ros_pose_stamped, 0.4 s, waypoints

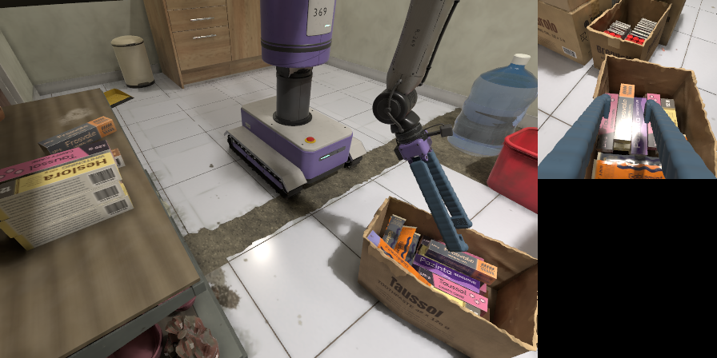R 841 -76 237, 61 20 -77, 33 -95 1, 74. Camera 936 -778 825, -64 43 -63, 57 82 -1
pose: {position: {x: 0.8407, y: -0.0758, z: 0.2371}, orientation: {x: -0.927, y: -0.157, z: -0.336, w: 0.054}}
gripper: {position: 0.0742}

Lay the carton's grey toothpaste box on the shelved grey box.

pose: {position: {x: 0.8785, y: -0.0615, z: 0.1458}, orientation: {x: -0.926, y: -0.160, z: -0.337, w: 0.059}}
gripper: {position: 0.0616}
